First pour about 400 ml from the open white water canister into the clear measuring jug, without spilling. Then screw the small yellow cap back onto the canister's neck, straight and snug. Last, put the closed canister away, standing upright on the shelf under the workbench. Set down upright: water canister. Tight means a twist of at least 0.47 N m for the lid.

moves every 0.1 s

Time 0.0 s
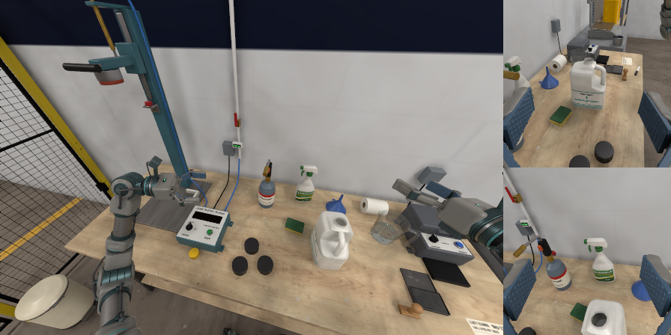C540 R602575319483517597597518514096e647629233 L465596336600508505505504400096e392658293

R499499498 L499499499
B497497500
B488491502
R501498497 B476482504
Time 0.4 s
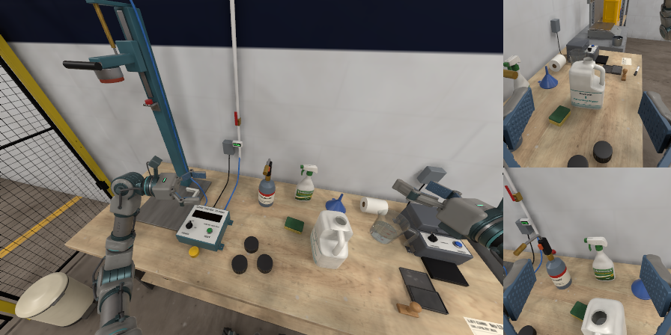C540 R602575319483518597598518514096e648629232 L465597335600508505505503400096e393658292

B466474505
L508495491 B458467506
B455464506
B454464506
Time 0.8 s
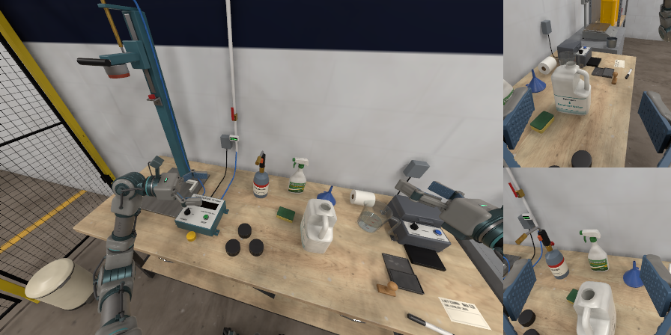C540 R604575319483517597597518514096e647630237 L467596336600509505505504400096e392657297

B457468506
B463473505
B473481504
B484490503
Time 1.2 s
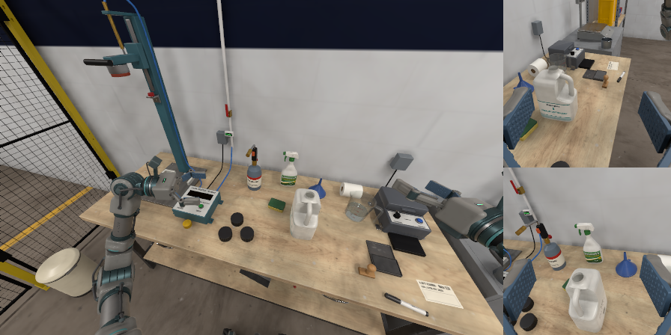C539 R601576320483517597597519514096e643629236 L464596337599509505505504400096e388658296

hold
hold
hold
hold
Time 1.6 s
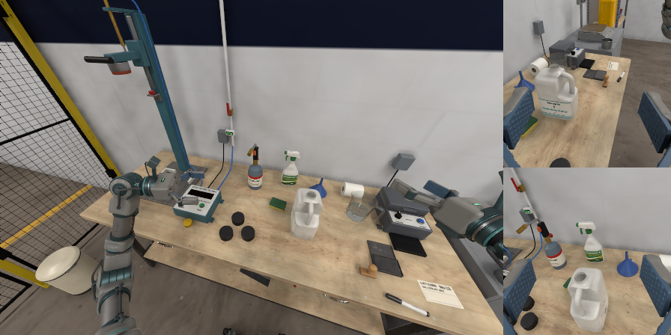C540 R601575319483518597598517514096e647627231 L464597336600508505505503400096e392658292

hold
hold
R503500499
hold
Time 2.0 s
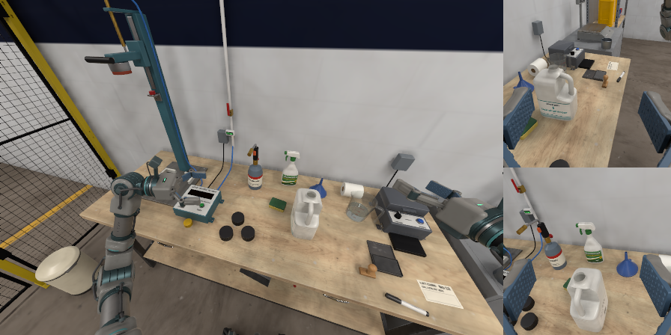C540 R602576319483517597597518514096e647629233 L465596336600509505505504400096e392658293

hold
hold
R497504501500497499460
R496510506499493497460
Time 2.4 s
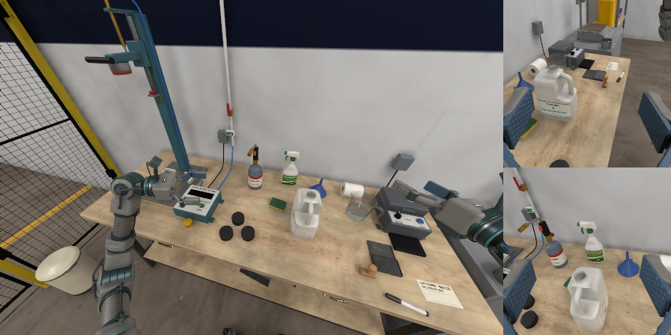C540 R602577320480518596597517517092e647630235 L465596336600509505505504400096e392658293

R494517511498489496460
R493521514498486495460
R491524515497484494474
R491527516497482494500
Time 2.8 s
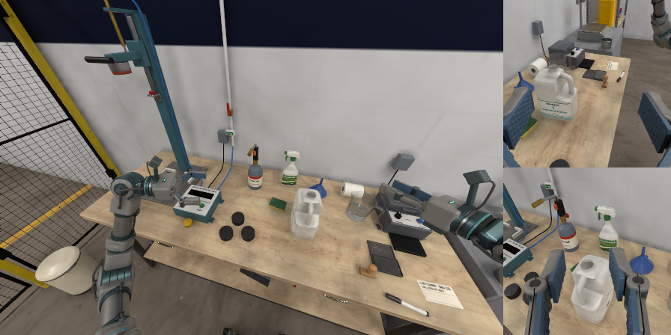C540 R599587327462524589592510537043e645639240 L465596336600509505505504400096e392658293

R491527516497482494500
R491527517497482493500
R491527516497483493500
R491528516497483494500
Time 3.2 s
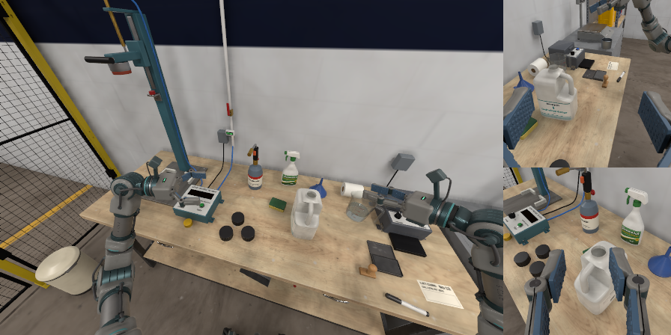C540 R595600334442532575580504560043e642644246 L465596336600509505505504400096e392658293

R492528516498482494500
R492527516498482493500
R492527516497483493500
R491527516497483493500
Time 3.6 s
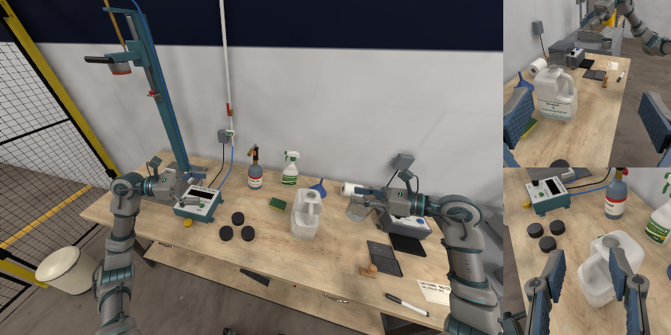C540 R592613342428541555561500579043e638648256 L465596336600509505505504400096e392658293

R491527516497483493500
R491526516497483494500
R492526516497483494500
R492525516497483493500
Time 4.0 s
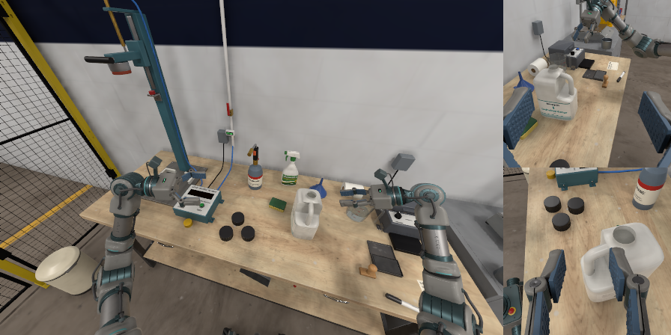C540 R589625350420550533538499593043e632649268 L465596336600509505505504400096e392658293

R493523514498485493500
R494521512498487494500
R495515508498490496500
R496508504499494497500
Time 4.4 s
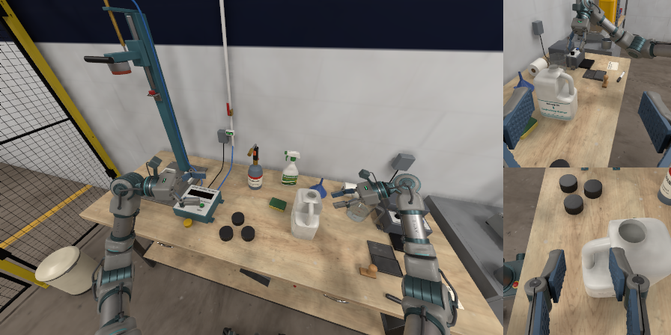C540 R587633355419556516520500598043e625646278 L465596335600509505505504400096e392658292

R498503501500497498500
hold
hold
R500499499
R499500499
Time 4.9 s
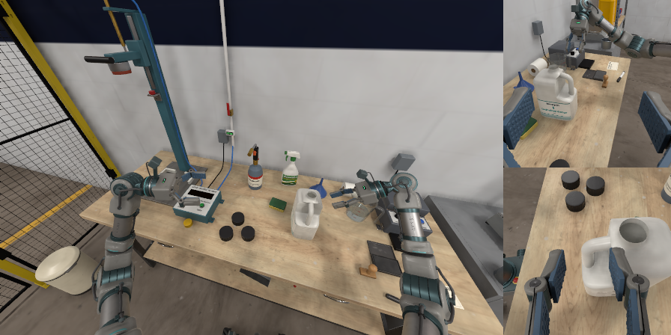C540 R586634355419557515518500598043e624646280 L465596335600509505505504400096e392658292

R498505499
R496512499500501499500
R495521498499501497500
R493527498499501497500
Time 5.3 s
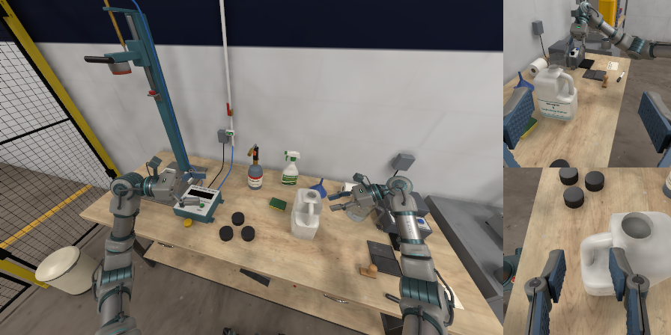C540 R585640355421559515519500598043e625649278 L465596335600509505505504400096e392658292

R492533498499502497500e497519494
R491536499500502496500
R485537500500501497500
R480535501499501498500
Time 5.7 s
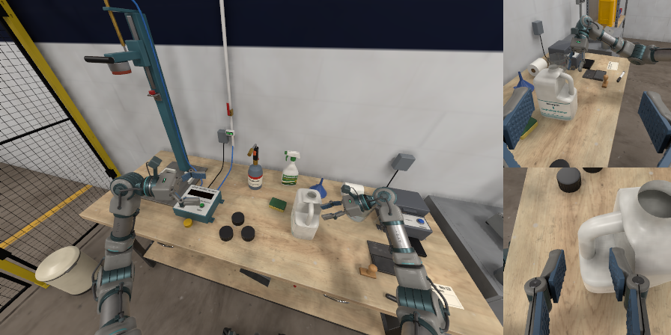C540 R580656355424563516521500598043e624657274 L465596335600509505505504400096e392658292

R475531503499501498500
R473526505
R476521505
R480515504
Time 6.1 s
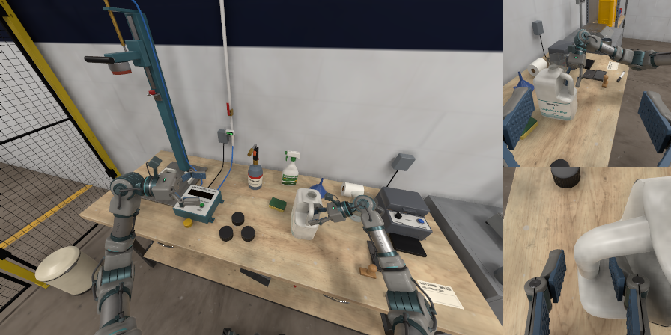C540 R570668357425564516522501598043e620663275 L465596335600509505505504400096e392658292

R486510502
R492506501
R497502500
hold
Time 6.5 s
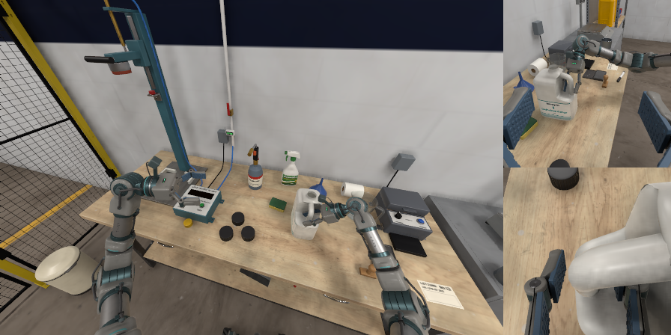C540 R566672359425564516522501598043e618665275 L465596335600508505505504400096e392658292

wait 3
R501498498
R501497498
hold
R500497498
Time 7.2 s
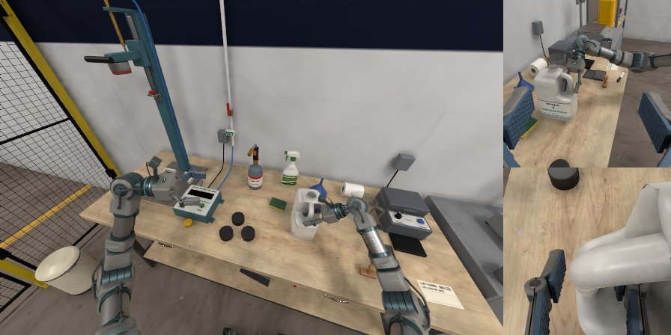C540 R566672358425564517522501598043e618665275 L465596335600508505505504400096e392658292

hold
hold
R500499499501500500460
R500499499501500500460
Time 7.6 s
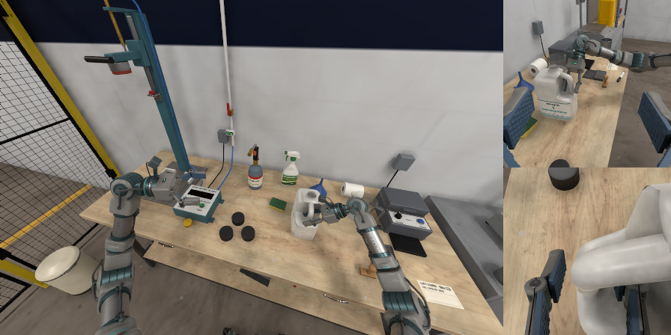C540 R566672358425564517522500598040e618665275 L465596335600508505505504400096e392658292

R500498499500500500460
R500498499
hold
hold
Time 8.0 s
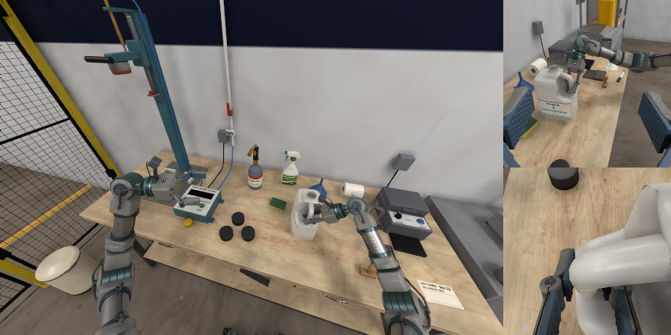C540 R566672358425564517522500598022e618665275 L465596335600508505505504400096e392658292

R500497499
R500493499
R500488498
R500481497
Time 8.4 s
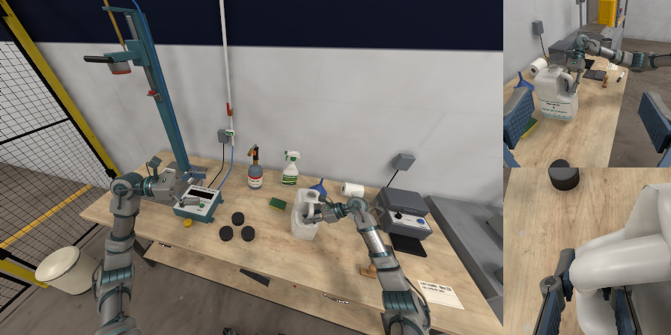C540 R566671358425564516522502598022e618664275 L465596335600509505505504400096e392658292

R500475497
R500467498
R501462497
R501461497
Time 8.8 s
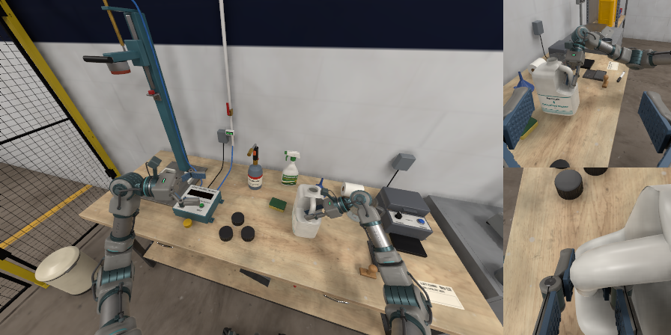C540 R566660357425565514522504597023e618659278 L465596335600509505505504400096e391658291

R501465498
R500471499
R500477499
R499482498
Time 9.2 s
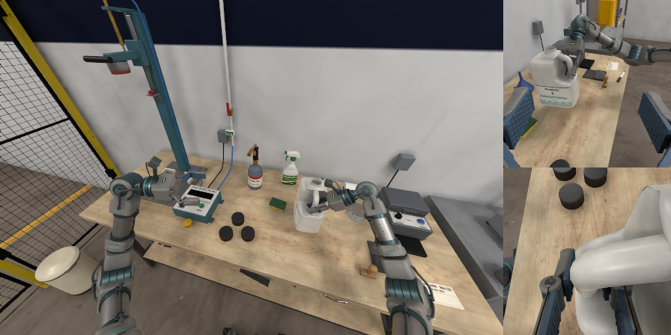C540 R566649357425565515522503598023e619654281 L465596335600509505505504400096e391658291

R499487498
hold
hold
hold
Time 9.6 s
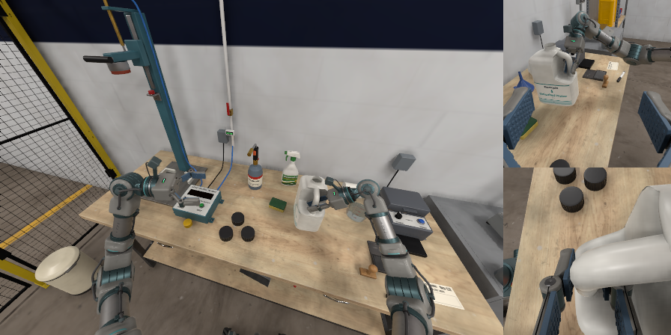C540 R566648357425564515522503598023e619654281 L465596335600509505505504400096e391658291

R500495498504500499500
R501494498505501499500
R504492500504503499500
R507490503502505500500
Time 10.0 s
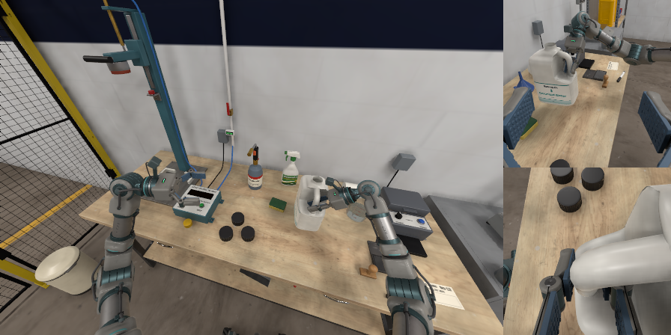C540 R567647358425564517524502597023e619653280 L465596335600509505505504400096e392658291

R509489505501508500500
R512487507501511500500
R515485510500513501500
R517483512498514502500
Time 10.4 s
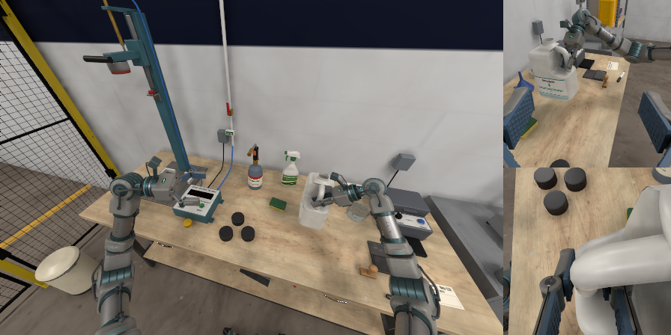C540 R572644362428564525539507592023e620651280 L465596335600509505505504400096e391658291

R517482512497515502500e497492508
R517482512497516502500e498492507
R516482512497516503500e499491506
R516483512497515504500e500490505
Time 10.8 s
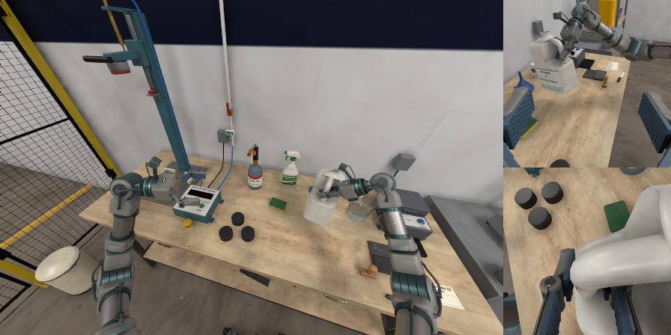C540 R579639369431563536558519579023e620648282 L465596335600509505505504400096e391658291

R516484511496515504500e499490506
R517485511496515505500e500490505
R515485511496515505500e499490505
R515485511497515505500e499490506
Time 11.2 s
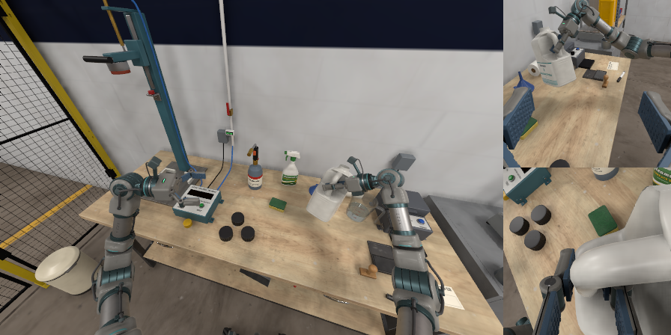C540 R587635375434561544572532562023e620645283 L465596335600509505505504400096e391658291

R515486511496515506500e498491507
R515487510496514507500e498492506
R515487510496514507500e498492505
R515487509497514508500e499492505
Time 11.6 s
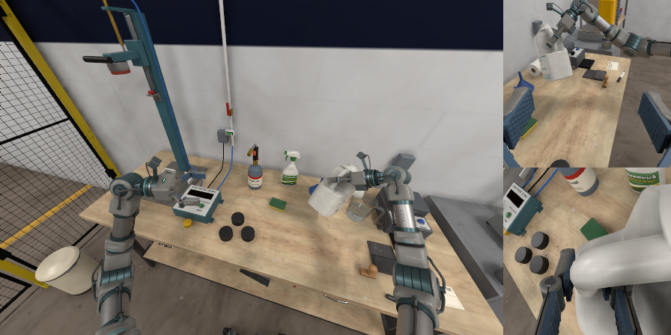C540 R594631381438558553578546542023e620642284 L465596335600509505505504400096e391658291

R516489509497514508500e499493505
R515489509497514509500
R514491509497514510500
R513491509497513511500
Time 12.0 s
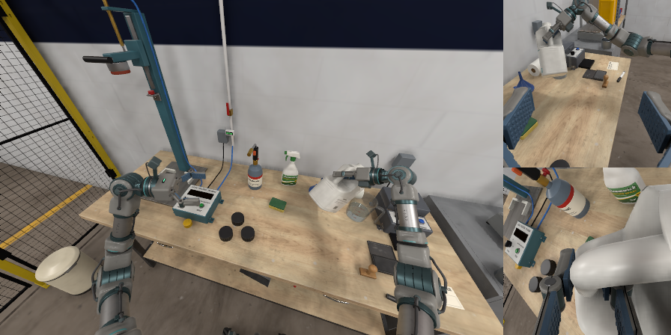C540 R601629387442551563577560522023e620642284 L465596335599509505505504400096e391658291

R513493509497512510500
R512493508498512510500
R513494508498512512500
R512495508499512513500
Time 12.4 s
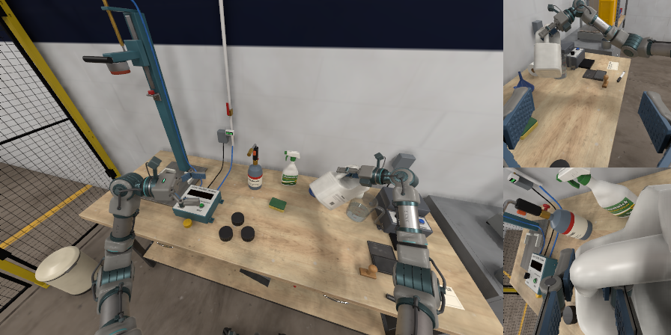C540 R607629392445544571567574506022e620642284 L465596335599509505505504400096e391658291

R511496508499511513500
R510497507499511514500
R510498506500510515500
R509500506501509515500
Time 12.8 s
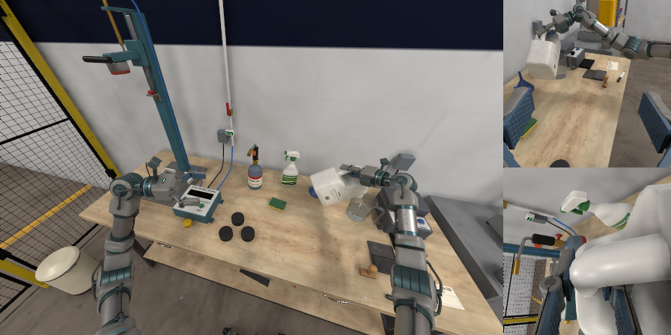C540 R612630397449533580551586496022e619646283 L465596335599509505505504400096e391658291

R509502505501509515500
R507503504501508515500
R505503502502506516500
R503502501502504515500
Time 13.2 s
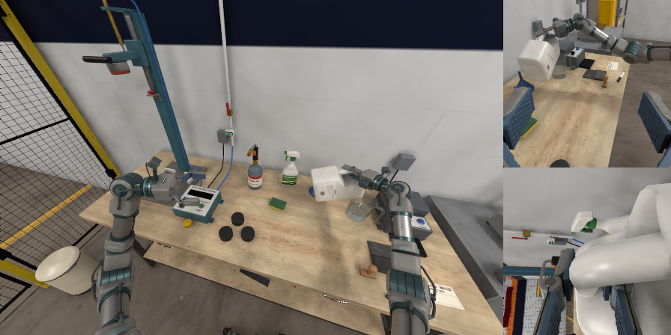C540 R616634400453521586530595493022e617652282 L465596335599509505505504400096e391658291

R503502499502503513500
R502500498501502510500
R500499498501502508500
R499496497501501506500
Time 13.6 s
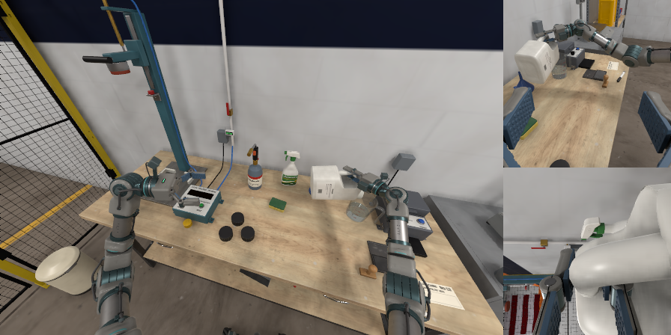C540 R618636401454513588516599494022e616655282 L465596335599509505505504400096e391658291

hold
R498494497
L498498497
hold
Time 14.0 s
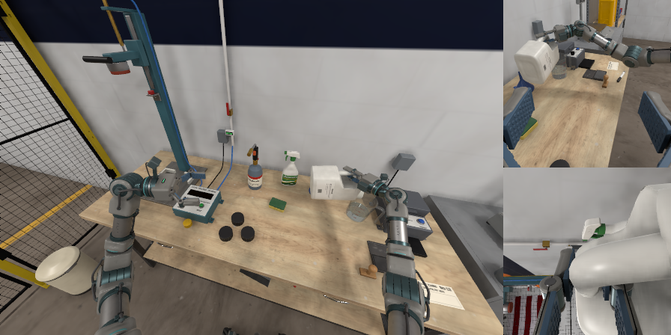C540 R618637401454513588515599494022e616656282 L465596335599509505505504400096e391658291

R499494496501500505500
R503495496503500510500
R506495496504500513500
R507494495502500515500
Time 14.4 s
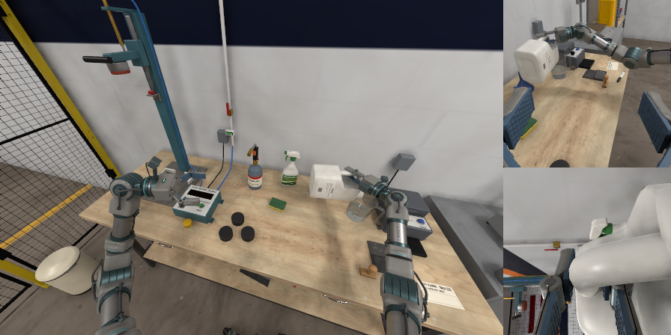C540 R620637401453505588505600497022e615657282 L465596335599509505505504400096e391658291

R505493495500500513500
R502494496501500508500
R499494496501500504500
R498494497500500504500
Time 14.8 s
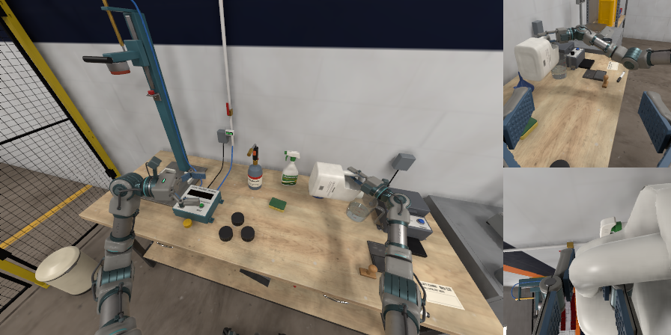C540 R622637400452501588495600497022e615658282 L465596335600509505505504400096e391658291

hold
hold
hold
hold
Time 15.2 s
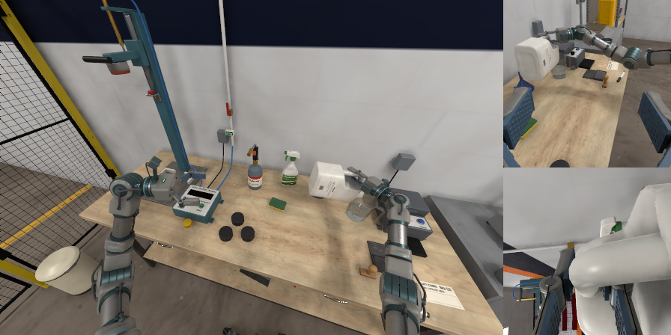C540 R622637400452501588494600496022e615657282 L465596335600509505505504400096e391658291

R497493496
R495492495
R495492495
hold
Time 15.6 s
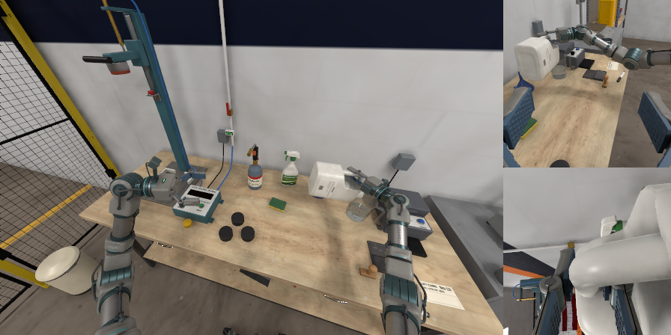C540 R622636400452501588494600496022e615658281 L465596335599509505505504400096e391658291

hold
hold
hold
R498493497
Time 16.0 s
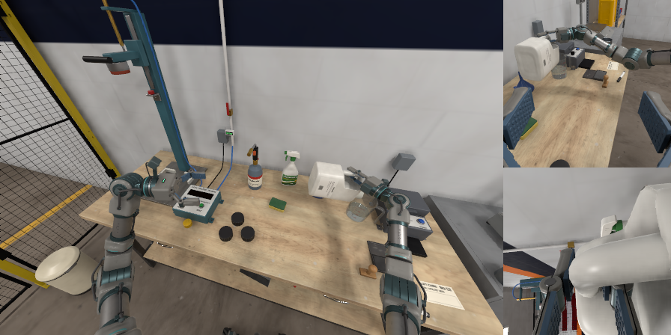C540 R622636400452501588495600496022e615658281 L465596335599509505505504400096e391658291

hold
R499494497501501504500
R501495496501501506500
R502495496502500509500
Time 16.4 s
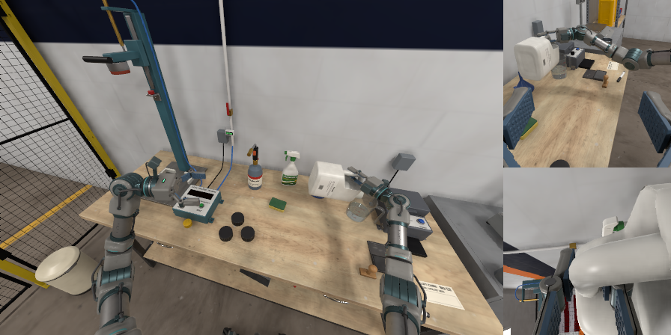C540 R622637400453499588492600497022e615659281 L465596335599509505505504400096e391658291

R502494496502499509500
R500494497502500508500
hold
R498494497
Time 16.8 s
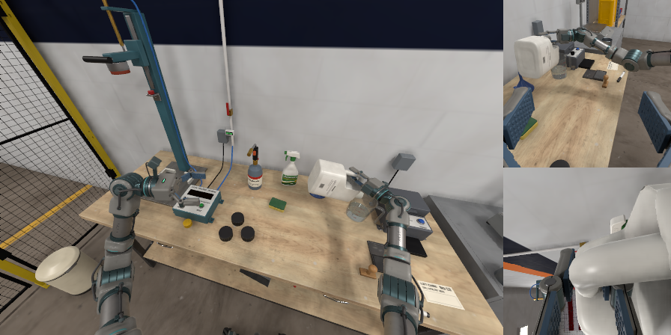C540 R623637400453494588485599498023e614660281 L465596335599509505505504400096e391658291

hold
hold
hold
R498494497501500504500
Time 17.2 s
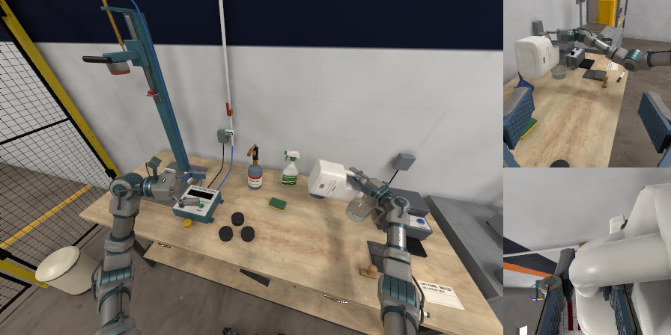C540 R623637399453495588485599498023e614660281 L465596335599509505505504400096e391658291

R499494497501500505500
R499495497501500506500
R499494497501500506500
hold
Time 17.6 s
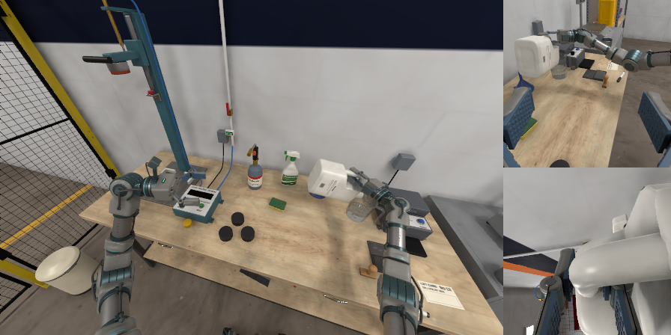C540 R624637399453492588481598499023e614660281 L465596335599509505505504400096e391658291

R498494497501500504500
R497494497
R497494497501500504500
R498494497501500504500
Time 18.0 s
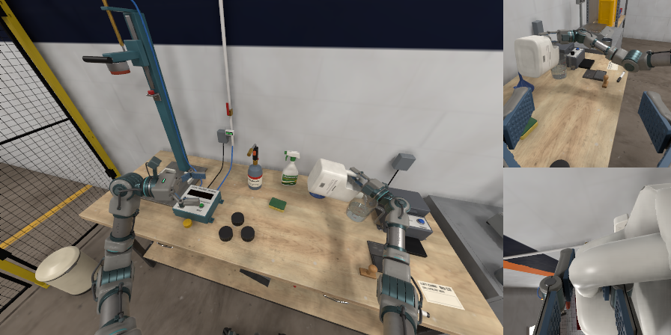C540 R624637399453491588480598499023e613660281 L465596335599509505505504400096e391658291

R498495497501500504500
hold
hold
R498493497
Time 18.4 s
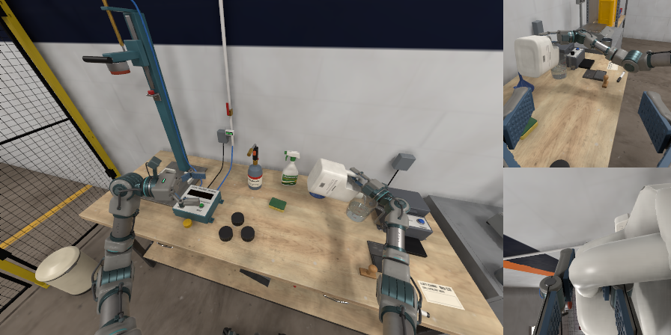C540 R624637399453491588479598499023e613661281 L465596335599509505505504400096e391658291

hold
hold
hold
R498494497501500505500
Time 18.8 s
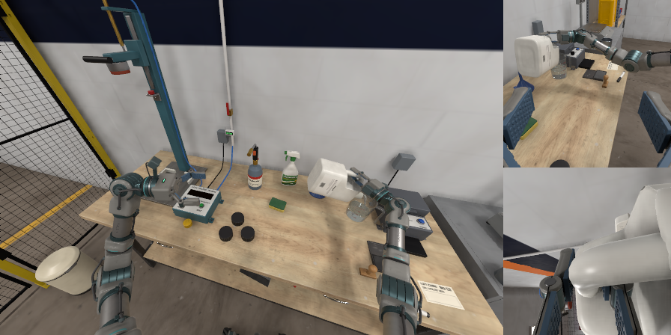C540 R624637399453491588479598499022e613660281 L465596335600509505505504400096e391658291

R499494497501500506500
R500494497501500505500
R500494497501500504500
R499494497501500504500
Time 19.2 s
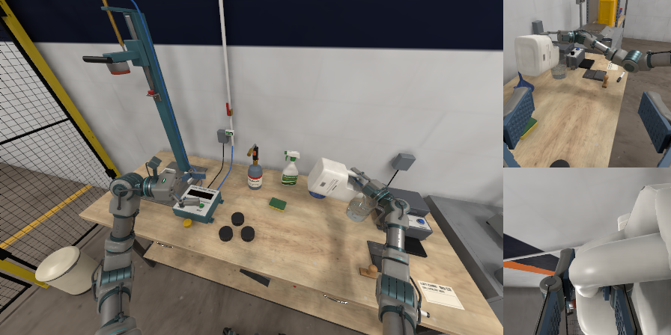C540 R625637399454489588475597499022e613661282 L465596335599509505505504400096e391658291

R499494497501500504500
R498494497501500504500
R498494497
R499495497501500504500
